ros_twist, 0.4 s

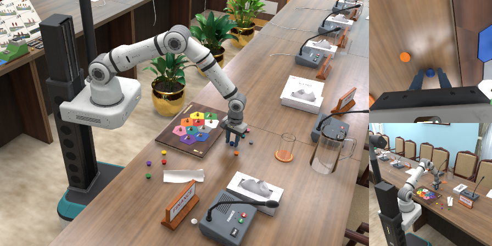R 686 -13 17, 0 1 -100, -92 39 0, 36. Base. Camera 777 -1368 1105, -19 78 -59, 97 25 3

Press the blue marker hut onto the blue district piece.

twist: {linear: {x: 0.000, y: 0.000, z: 0.000}, angular: {x: 0.00, y: 0.00, z: 0.00}}
gripper: {position: 0.000}
cmd_vel: {linear: {x: 0.000, y: 0.000}, angular: {z: 0.000}}
